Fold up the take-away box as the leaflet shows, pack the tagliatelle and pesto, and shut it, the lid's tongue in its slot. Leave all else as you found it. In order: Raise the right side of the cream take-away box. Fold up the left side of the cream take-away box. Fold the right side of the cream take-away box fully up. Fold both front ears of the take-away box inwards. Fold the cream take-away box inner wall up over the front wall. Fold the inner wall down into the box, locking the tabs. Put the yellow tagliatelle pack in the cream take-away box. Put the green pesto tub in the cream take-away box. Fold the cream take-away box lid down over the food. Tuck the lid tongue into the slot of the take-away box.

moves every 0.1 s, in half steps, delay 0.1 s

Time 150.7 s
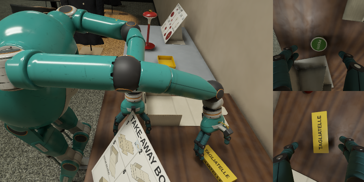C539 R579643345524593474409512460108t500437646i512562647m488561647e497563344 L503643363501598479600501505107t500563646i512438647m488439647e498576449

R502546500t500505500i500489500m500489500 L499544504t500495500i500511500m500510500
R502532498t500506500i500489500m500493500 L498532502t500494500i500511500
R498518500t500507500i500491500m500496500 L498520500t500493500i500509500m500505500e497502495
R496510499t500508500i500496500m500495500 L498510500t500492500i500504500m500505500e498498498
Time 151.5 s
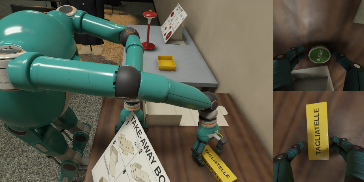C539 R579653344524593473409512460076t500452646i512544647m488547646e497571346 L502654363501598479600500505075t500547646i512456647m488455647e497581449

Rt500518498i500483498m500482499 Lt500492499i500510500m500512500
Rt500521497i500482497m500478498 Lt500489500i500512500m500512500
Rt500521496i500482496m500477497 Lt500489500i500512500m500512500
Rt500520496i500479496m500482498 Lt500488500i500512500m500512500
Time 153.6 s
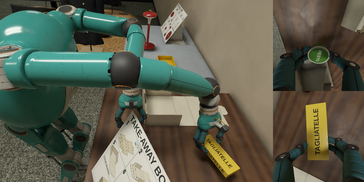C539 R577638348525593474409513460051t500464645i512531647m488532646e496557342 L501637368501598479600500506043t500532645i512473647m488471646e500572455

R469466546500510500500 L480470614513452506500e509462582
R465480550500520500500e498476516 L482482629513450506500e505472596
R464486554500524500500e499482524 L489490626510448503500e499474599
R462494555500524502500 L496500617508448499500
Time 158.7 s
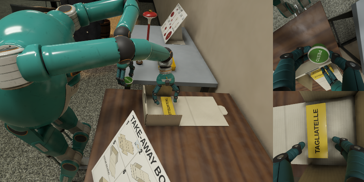C539 R547649420513593467401513497079t500454646i512545646m488555647e491568389 L495629431510599501553494585043t500532645i512473647m488471646e495557504

R498422498t500497500i500503500
R493416489m500492500
R491420479502498502500t500495500i500505500m500498500 L504500499500498500500
R492446469507488505500 L526502487498486498500
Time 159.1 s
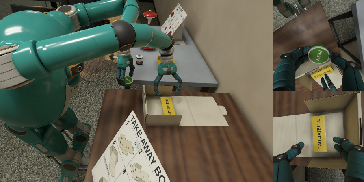C539 R546632418513593467401513497079t500452646i512547646m488550647e491554386 L495629431510599501553494585043t500532645i512473647m488471646e495557504

R495472461515478508500t500495500i500505500m500503500 L550502475497476495500
R495484447521472511500i500504500 L561502466495470493500
R491484434520470513500t500497500m500503500 L559502464495468493500
R487486421521470511500t500496500i500504500m500504500 L559502464495468493500
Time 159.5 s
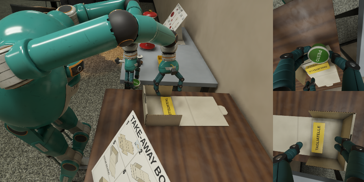C539 R544626410512597478402509484087t500447646i512551646m488552647e492543370 L504629426513599500539495592043t500532645i512473647m488471646e497559500

R484488411521470511500t500497500m500503500 L559502466495470493500e511502465
R482492395521472511500t500495500i500505500m500505500e480488368 L559502468495470493500e509500465
R480494384520472513500t500497500i500503500m500502500e470498367 L558502472495470493500
R476496382519474511500t500495500i500505500m500505500e461506372 L558502476495472495500
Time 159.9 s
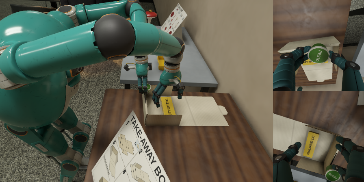C539 R541624388507600497408505461096t500443646i512556647m488556647e490538342 L519630418518598500514497599043t500532645i512473647m488471646e499560492

R473502389517476510500e457514387 L551508479497474495500
R480502427511484508500 L532504484497482495500
R491502462505492505500 L515502492498492498500
R500494488
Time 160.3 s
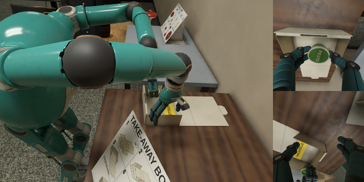C539 R536624369500600509415505448103t500439646i512559647m488560647e482540319 L528631414520598501497500600043t500532645i512473647m488471646e501562486

hold
hold
hold
L500530498
L499562496
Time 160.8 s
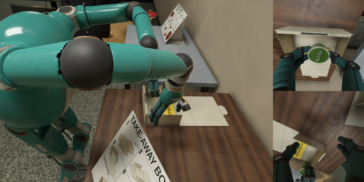C539 R536624368500600509415504448104t500439646i512560647m488560647e481540318 L528631414520598501497500600043t500532645i512473647m488471646e501562486

L498578498e501538490
L498572500
L496562499
L496554499
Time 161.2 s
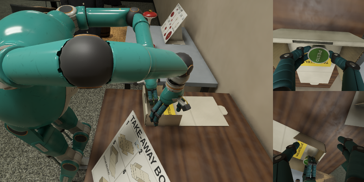C539 R536623368500600509415505448104t500439646i512560647m488560647e481540318 L528645414520598501497500600043t500532645i512473647m488471646e501569484

L498532500
L498518500t500484496i500515496m500514496
L500510500t500494499i500505499m500505499
Lt500501500i500499500m500499500
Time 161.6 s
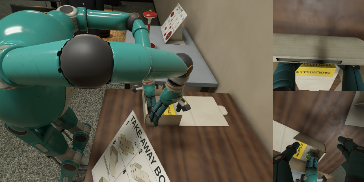C539 R536624368500600509415504448104t500439646i512560647m488560647e481540318 L527654413520598501497500600043t500532645i512473647m488471646e501575483

L500500500t500502500i500497500m500497500
L502492500t500502500i500496500m500496500
L504472501t500503500i500496500m500496500
L504450503t500512500i500485500m500487500
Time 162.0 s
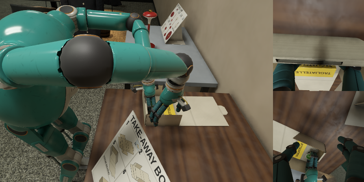C539 R536624368500600509415504448104t500439646i512560647m488560647e481540318 L528653413520598501497500600048t500535645i512470647m488469646e501575483

L502428498t500512500
L503414496t500508500i500489500e499446504
L503410496t500501500e498444502
R500500500 L503418505498496502500t500495500i500502500m500502500e494454513
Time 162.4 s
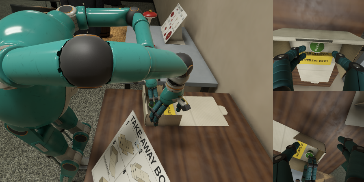C539 R536624368500600509415504448104t500439646i512560647m488560647e481540318 L528639413521598500497500600072t500546645i512457647m488457646e501566484

L524446548483480508500i500505500m500505500e485480567
R499502506i500501500 L543480595466462513500t500497500i500503500m500503500e471510619
R499504534496498497500 L554496620457454516500t500495500i500505500m500505500e457524639
R497504562493498495500t500499500i500502500m500501500 L556496619455452518500t500494500m500504500e448526628
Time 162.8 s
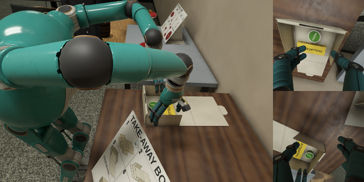C539 R536624368500600509415505448104t500439646i512560647m488560647e482540318 L533627423516598491482512598065t500542646i512460647m488460646e498562498

R495508580491498495500i500501500 L554498608455450518500t500497500m500503500e447528604
R492510588491498495500t500498500i500502500m500502500 L552500594455450518500t500495500i500505500m500505500e450530582
R491508598491498495500i500501500 L552502578455450518500t500495500i500505500m500505500e457528563
R490510602489496494500t500498500i500502500m500502500 L548508565457452518500i500509500m500509500
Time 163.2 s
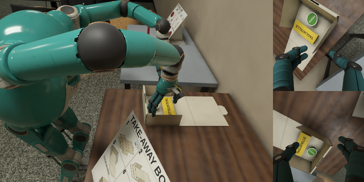C539 R535625384504600503416504446106t500438646i512561647m488561647e487538331 L545626445512592463446537575057t500537646i512463647m488463646e486567521

R490508606489496492500 L546504547457452516500t500495500i500505500m500505500
R489506608489498492500m500502500 L546500531457454516500t500495500i500505500m500505500
R488506603489498492500i500501500 L544506516462458515500t500495500i500506500m500505500
R489504597491496493500t500499500i500501500 L546512506466460513500t500495500m500505500
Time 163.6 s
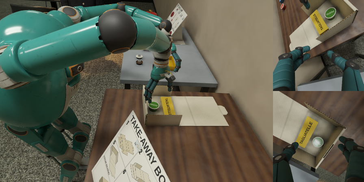C539 R532627406508599494417504444110t500436646i512563647m488563647e491538352 L555627456518578440420547537044t500531646i512470647m488470647e481574529

R493506584493496495500 L542518500468464512500t500495500i500506500m500505500
R497506568493498495500 L540524500468464512500t500495500i500506500m500505500
R499504538 L541532498466462513500t500495500i500506500m500505500
R500500512 L542536492466462513500t500495500i500506500m500505500e501544490
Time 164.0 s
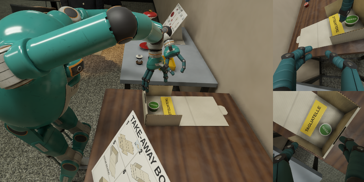C539 R531628425512598488419503442112t500435646i512564647m488564647e491541371 L565630457530564429410543501032t500525646i512477647m488476646e480583529

L540542489468462512500t500495500i500506500m500505500e502546486
L540544491468462512500t500495500i500506500m500505500e498552484
L537544493468466512500t500495500i500505500m500505500e499554480
L533544492472470510500t500495500m500505500
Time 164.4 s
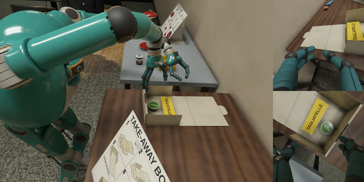C539 R531628426513598487419503442112t500435646i512564647m488564647e491541373 L573637455543551426410531470022t500520646i512482647m488481646e480593526

R500500500 L523528493483478506500t500496498i500504498m500503499
L511510495492488503500t500490496i500508497m500508497
L502502498t500499500i500500499m500501500
L500502500i500498501
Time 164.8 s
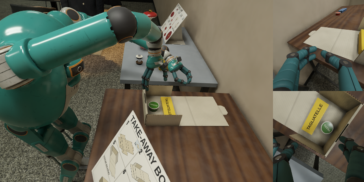C539 R531628426513598487419504442112t500435646i512564647m488564647e491541373 L579644453554541427416518448009t500513644i512489646m488487646e480600522

hold
hold
R500518502500500502500 L503508494
R498536502499500504500 L505514491
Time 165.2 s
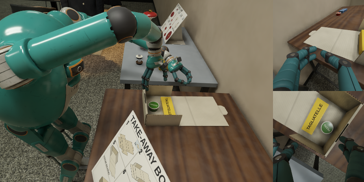C539 R531628426513598487419503442112t500435646i512564647m488564647e491541373 L579644454555541427417518448010t500514645i512487646m488487646e480601522

R498540500500500502500 L506518489
R500534498502500498500 L508514489
R498526498503500494500 L506516489
R497520495504500488500 L508516489498500498500
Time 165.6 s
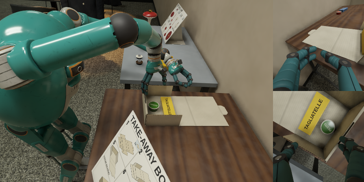C539 R531636427512599488419503442112t500435646i512564647m488564647e493546374 L581648451555541427417518448010t500514645i512487646m488487646e481603519

R484512496505498478500e488464500 L508520489
R472506496505498466500 L508520487
R462504497505500460500 L510514487
R458506498505500462500 L508516489
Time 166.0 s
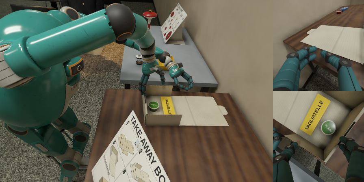C539 R528635426527596489421515441112t500435646i512563646m488565647e490538375 L582651449555540427417518448010t500514645i512487646m488487646e482606514

R472510500506500475500i500502501 L507506495
Ri500503501 L503502496500502500500
Ri500503501
Ri500503501
